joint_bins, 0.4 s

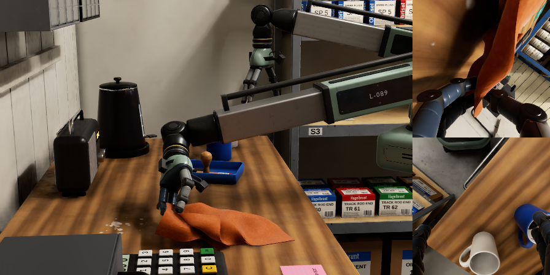R joints -27 102 234 0 -102 -63, 618 126 1063, 0 0 -100, 0 100 0, 126, tips 0 -75 146, 12 74 147, -12 74 147. L joints 48 79 230 -67 -83 -47, 322 799 944, -64 64 -41, -64 -15 76, 0, tips 0 8 144, 12 -10 146, -12 -8 146. Torso joints 663. Camera -524 1639 1365, 66 -72 -22, -74 -67 -1

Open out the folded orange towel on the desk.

128 128 128 128 128 128 255 128 128 128 128 128 128 128 128 128 129 127 146 135 131 106 0 128 128 128 128 128 128 128 128 128 128
